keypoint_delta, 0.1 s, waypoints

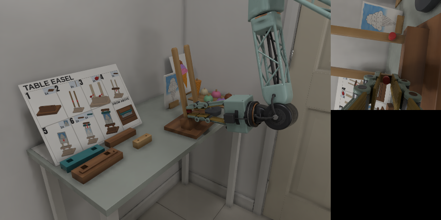R 109 385 902, -75 21 63, 17 98 -12, 24. Camera 486, -1 39 92, 100 2 0

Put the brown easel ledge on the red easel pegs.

R502500499500500500500500500
